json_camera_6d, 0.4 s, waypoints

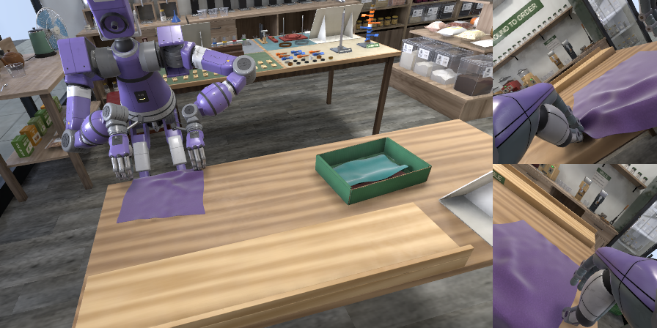R -411 31 1060, 12 91 39, 21 36 -91, 37, tips 15 21 124, 21 73 126, 4 73 125, -13 74 121. L -189 12 1134, 14 97 18, -14 -16 98, 0, tips 14 -41 125, 20 -50 125, 4 -47 126, -13 -47 122. Base. Camera 658, -7 -82 -57
{"right": {"position": [-0.411, 0.031, 1.060], "rotation": [0.972, -0.186, 0.146, 0.205, 0.358, -0.911], "gripper": 0.037, "thumb": [0.015, 0.021, 0.124], "index": [0.021, 0.073, 0.126], "middle": [0.004, 0.073, 0.125], "ring": [-0.013, 0.074, 0.121]}, "left": {"position": [-0.189, 0.012, 1.134], "rotation": [-0.979, 0.165, -0.116, -0.143, -0.163, 0.976], "gripper": 0.000, "thumb": [0.014, -0.041, 0.125], "index": [0.020, -0.050, 0.125], "middle": [0.004, -0.047, 0.126], "ring": [-0.013, -0.047, 0.122]}, "base": [0.000, 0.000, 0.000]}

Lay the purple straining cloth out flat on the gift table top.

{"right": {"position": [-0.402, 0.072, 1.009], "rotation": [0.971, -0.188, 0.146, 0.227, 0.540, -0.811], "gripper": 0.036, "thumb": [0.015, 0.022, 0.124], "index": [0.021, 0.073, 0.126], "middle": [0.004, 0.073, 0.125], "ring": [-0.013, 0.073, 0.121]}, "left": {"position": [-0.189, 0.011, 1.134], "rotation": [-0.980, 0.165, -0.116, -0.143, -0.164, 0.976], "gripper": 0.000, "thumb": [0.017, -0.061, 0.117], "index": [0.019, -0.037, 0.120], "middle": [0.005, -0.042, 0.123], "ring": [-0.013, -0.047, 0.122]}, "base": [0.000, 0.000, 0.000]}
